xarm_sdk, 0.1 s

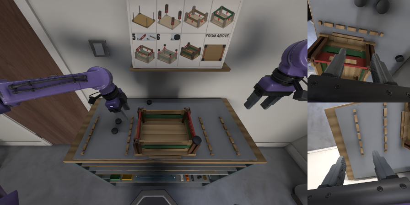R 431 -428 253, 0 0 -100, 2 100 0, 59. L 471 133 159, 0 -26 -97, 100 -2 0, 55. Base. Camera 130 -1 591, 69 -1 -72, -1 -100 0
right.set_servo_cartesian([431.0, -428.3, 253.0, 179.8, -0.2, 178.8])
right.set_gripper_position(536)
left.set_servo_cartesian([471.2, 133.3, 159.4, 180.0, 15.0, 88.9])
left.set_gripper_position(496)
base.move(0.0, 0.0, 0.0)

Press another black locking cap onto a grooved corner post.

right.set_servo_cartesian([431.0, -428.5, 252.8, 179.9, -0.2, 178.8])
left.set_servo_cartesian([491.4, 174.0, 139.6, 180.0, 14.8, 88.9])
left.set_gripper_position(452)
